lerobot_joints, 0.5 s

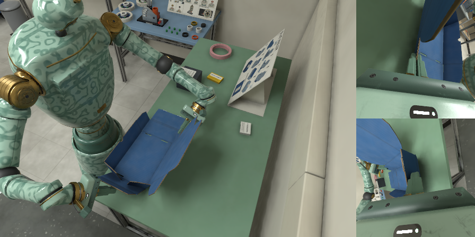R joints 15 45 6 112 110 -95 -131, 483 -301 901, 40 62 -68, 7 -76 -65, 0. L joints 56 21 -39 61 128 -105 -20, 548 91 831, -21 -79 -57, -90 -8 44, 2. Torso joints 275. Base. Camera 859 -461 1726, -32 54 -78, 87 50 -1
{"right_j1.pos": 15.3, "right_j2.pos": 45.2, "right_j3.pos": 6.4, "right_j4.pos": 111.8, "right_j5.pos": 110.3, "right_j6.pos": -94.7, "right_j7.pos": -130.6, "right_grip.pos": 0, "left_j1.pos": 55.9, "left_j2.pos": 20.8, "left_j3.pos": -38.6, "left_j4.pos": 60.9, "left_j5.pos": 128.0, "left_j6.pos": -105.4, "left_j7.pos": -19.9, "left_grip.pos": 2, "t1.pos": 275.2, "forward.pos": 0.0, "left.pos": 0.0, "turn_left.pos": 0.0}

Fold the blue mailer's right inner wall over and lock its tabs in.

{"right_j1.pos": 18.6, "right_j2.pos": 46.1, "right_j3.pos": 1.4, "right_j4.pos": 119.6, "right_j5.pos": 103.2, "right_j6.pos": -96.5, "right_j7.pos": -121.0, "right_grip.pos": 0, "left_j1.pos": 50.7, "left_j2.pos": 23.9, "left_j3.pos": -36.4, "left_j4.pos": 73.3, "left_j5.pos": 120.0, "left_j6.pos": -98.7, "left_j7.pos": -23.3, "left_grip.pos": 0, "t1.pos": 275.7, "forward.pos": 0.1, "left.pos": 0.0, "turn_left.pos": 0.0}
